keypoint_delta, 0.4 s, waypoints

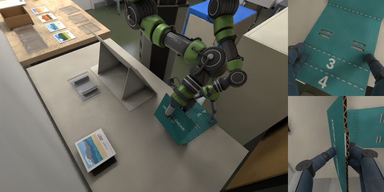R 131 487 296, -11 99 -7, 84 13 53, 0, tips 0 -7 144, 12 8 144, -12 8 144. L 300 634 407, -39 74 -55, -78 6 62, 118, tips 0 68 145, 12 -67 146, -12 -67 147. Base. Camera 654, 4 78 63, 100 -5 0

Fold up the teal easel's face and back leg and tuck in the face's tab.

R570494545471490480470496479t500518491i500483491m500483490 L498508501505502497498501503t500500501i500499501m500501501 B501500500
